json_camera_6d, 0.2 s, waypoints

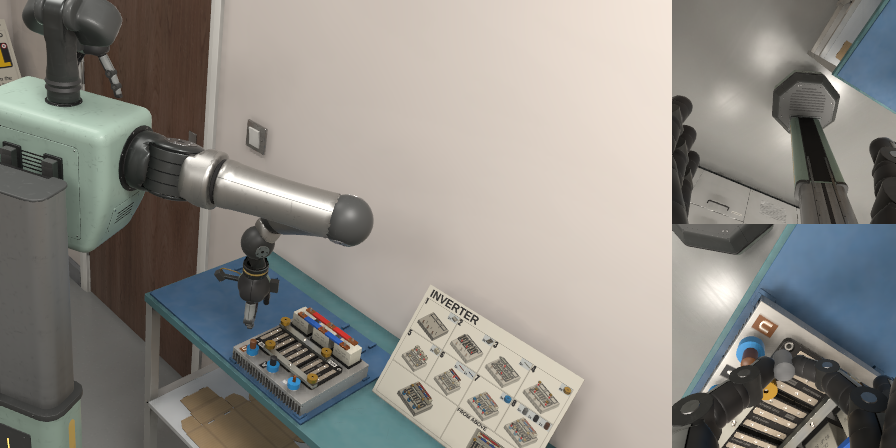R -206 231 1802, -13 81 57, 11 -56 82, 9, tips 0 -14 144, 23 87 141, 0 12 146, -23 77 145. L -614 -350 1864, -14 86 49, 94 28 -22, 126, tips 0 76 145, 23 -74 147, 0 -74 147, -23 -74 147. Base. Camera 1239, 14 -86 -49
{"right": {"position": [-0.206, 0.231, 1.802], "rotation": [-0.986, -0.165, 0.014, 0.105, -0.561, 0.821], "gripper": 0.009, "thumb": [0.000, -0.014, 0.144], "index": [0.023, 0.087, 0.141], "middle": [0.000, 0.012, 0.146], "ring": [-0.023, 0.077, 0.145]}, "left": {"position": [-0.614, -0.350, 1.864], "rotation": [0.326, -0.423, 0.845, 0.935, 0.276, -0.223], "gripper": 0.126, "thumb": [0.000, 0.076, 0.145], "index": [0.023, -0.074, 0.147], "middle": [0.000, -0.074, 0.147], "ring": [-0.023, -0.074, 0.147]}, "base": [0.000, 0.000, 0.000]}

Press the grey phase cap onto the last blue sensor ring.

{"right": {"position": [-0.176, 0.254, 1.769], "rotation": [-0.987, -0.160, 0.005, 0.095, -0.563, 0.821], "gripper": 0.000, "thumb": [0.000, 0.004, 0.136], "index": [0.023, 0.087, 0.141], "middle": [0.000, -0.013, 0.132], "ring": [-0.023, 0.078, 0.145]}, "left": {"position": [-0.615, -0.350, 1.864], "rotation": [0.326, -0.425, 0.845, 0.935, 0.275, -0.223], "gripper": 0.126, "thumb": [0.000, 0.076, 0.145], "index": [0.023, -0.074, 0.147], "middle": [0.000, -0.074, 0.147], "ring": [-0.023, -0.074, 0.147]}, "base": [0.000, 0.000, 0.001]}
